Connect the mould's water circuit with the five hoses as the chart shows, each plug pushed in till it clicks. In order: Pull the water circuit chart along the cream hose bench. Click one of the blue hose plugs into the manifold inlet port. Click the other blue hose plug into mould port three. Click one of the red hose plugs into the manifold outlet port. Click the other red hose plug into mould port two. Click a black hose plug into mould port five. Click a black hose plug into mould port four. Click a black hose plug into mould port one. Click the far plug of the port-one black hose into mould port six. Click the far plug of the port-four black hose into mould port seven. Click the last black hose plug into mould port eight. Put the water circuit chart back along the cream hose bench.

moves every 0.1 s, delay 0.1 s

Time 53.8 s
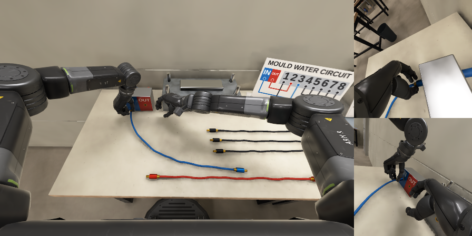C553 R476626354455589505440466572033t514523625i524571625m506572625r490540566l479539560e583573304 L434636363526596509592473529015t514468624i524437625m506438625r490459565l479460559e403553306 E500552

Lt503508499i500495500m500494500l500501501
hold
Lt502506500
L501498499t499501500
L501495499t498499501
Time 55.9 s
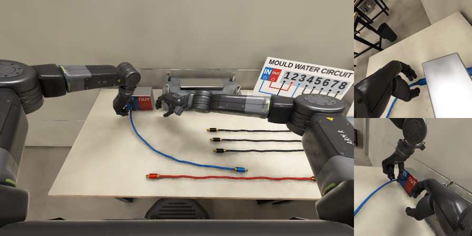C553 R476625354455589505440466572033t514523625i524571625m506572625r490540566l479539560e584573304 L435635361526596509592473529026t515474624i524432625m506432625r490460566l478461560e403551306 E500552

Lt500495500i500504500m500505500
hold
Lt500495500i500504500
Lt500495500i500504500m500505500
Lt500496500i500504500m500505500
Lt500495500i500504500m500505500
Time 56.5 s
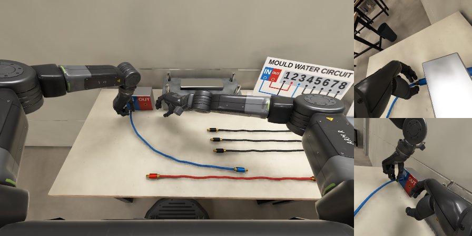C553 R476625354455589505440466572033t514523625i524571625m506572625r490540566l479539560e584573304 L435635361526596509592473529014t515467625i524438625m506439625r490460566l478461560e403551306 E500552

Lt500495500i500504500m500505500
Lt499500500i500504500m500505500
L501499499i500504500m500506499
Lt500501499i500505500m500507499
Li500505500m500507499
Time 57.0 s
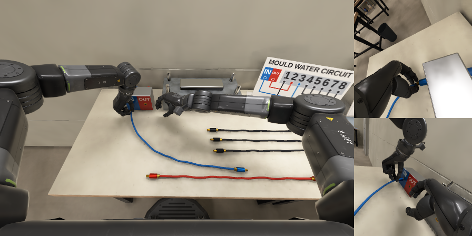C553 R476625354455589505440466572033t514523625i524571625m506572625r490540566l479539560e584573304 L435635361526596509592473529008t514466625i524444625m507443626r490460566l478461560e403551306 E500552

Lt501498500i500502500m499502499
L502499500500500500500t501490498i499503499m499505497r500500499l501500499
Lr500500498l501499498
hold
Lt501491497
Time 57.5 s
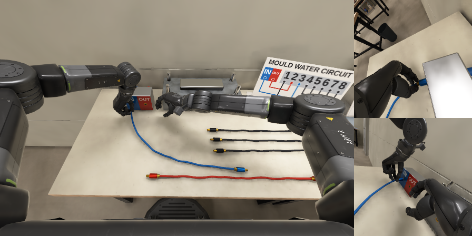C553 R476625354455589505440466572033t514523625i524571625m506572625r490540566l479539560e584573304 L435635361525596509592473529005t514465625i524446626m507444626r490460565l479461558e403551306 E500552

Lm499507497l500500499
Lr500499499
Li499504498
hold
L500499500
L499498501
L499498503
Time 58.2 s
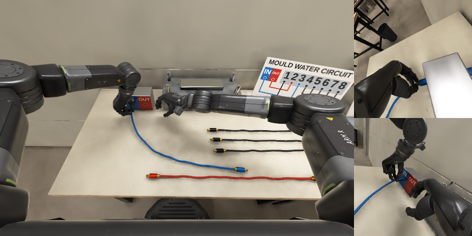C553 R476625354455589505440466572033t514523625i524571625m506572625r490540566l479539560e584573304 L435635361526596509592473529005t514464624i524446625m506444626r490459563l479461557e403551306 E500552

L499498504t502491498
L500498506
L500498507
L500499508
L500499510
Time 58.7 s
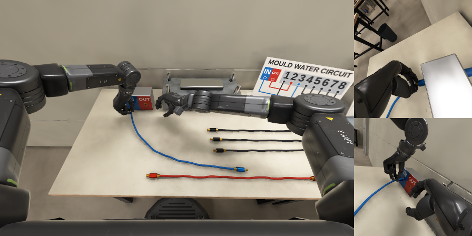C553 R476625354455589505440466572033t514523625i524571625m506572625r490540566l479539560e584573305 L435635363526596508592473529004t512464624i523447625m506444626r490459563l479461557e404552307 E500552

L500498510t505490497
L500498511t505489497i500504499m500507497r500500499l500500499
L500498511
Lt505487496i499506498m500509496
hold
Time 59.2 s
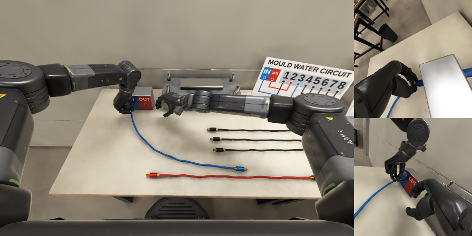C553 R476625355455589505440465572033t514523625i524571625m506572625r490540566l479539560e583573306 L435635364525596507592474530003t511463624i523446625m506444627r490459562l478460556e405552309 E500552

L500498509t505485495i499507497m500510495r500500499
L500498505
L500498500t506483494i499508497m499511494l501499499
L500498500
Lt505481493i498509497m499512494r500499499
Lt506480493l500500499
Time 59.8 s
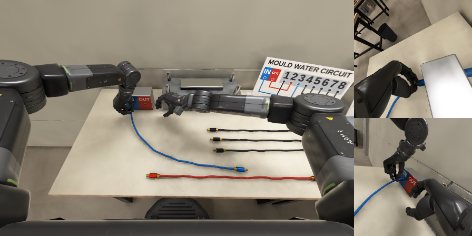C553 R476625354455589505440466572033t514523625i524571625m506572625r490540566l479539560e584572305 L435635362526596508592473530003t511463624i523446625m506444626r490459562l479460556e404552307 E500552

Lt506479492i498509496m499513494
Lt505482493m498512494r500500499
Lt505484494i499507497m498511495
Lt505490497i500503499m500506497r500501501l500500501
Lt504498499i500496500m501499498r500502503l500500502
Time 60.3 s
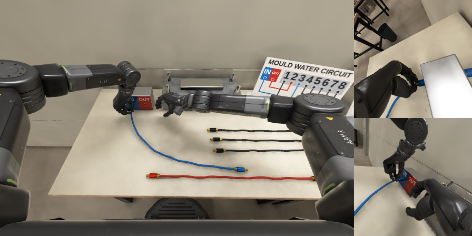C553 R476625354455589505440466572033t514523625i524571625m506572625r490540566l479539560e584572305 L435635362526596508592473530002t511463624i523447625m506444626r490459560l478460555e404552307 E500552

Lt504504501i500493501m501495499r500501505l500500503
Lt504505501i500492501m500495499l500500502
Lr500500502l500500502
Lt502503500r500500501
Li500500499
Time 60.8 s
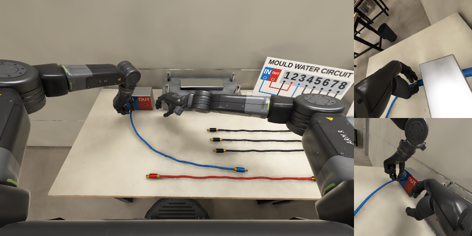C553 R476625354455589505440466572033t514523625i524571625m506572625r490540566l479539560e584573304 L435635363526596509592473529014t515468625i524438626m507439625r490460565l478460558e403552306 E500552

Lt502503499i500499499m500498500l501501501
Lt501508499i500494500m500494500
hold
Lt499504500
L500498499t499500501
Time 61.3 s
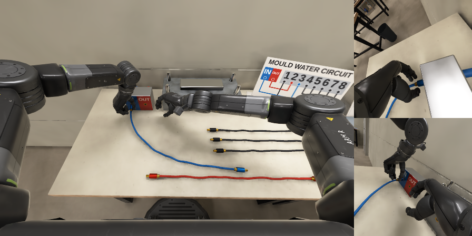C553 R476625354455589505440466572033t514523625i524571625m506572625r490540566l479539560e584573304 L435635363526596509592473529027t516475624i523433626m507433625r490460566l479461559e403551306 E500552

L500495499
L501490500
L501482501
L501477501
L500483500
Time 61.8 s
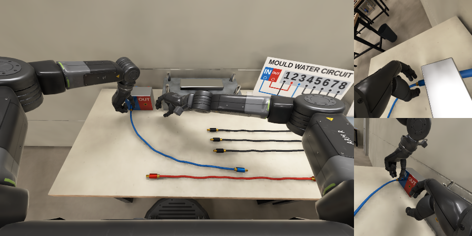C553 R476625354455589505440466572033t514523625i524571625m506572625r490540566l479539560e584573304 L435630363526596509592473530027t515475625i524433626m507433625r490460566l479461559e403550306 E500552

L501493499
hold
hold
Lt500499500
L501505496
L502511492
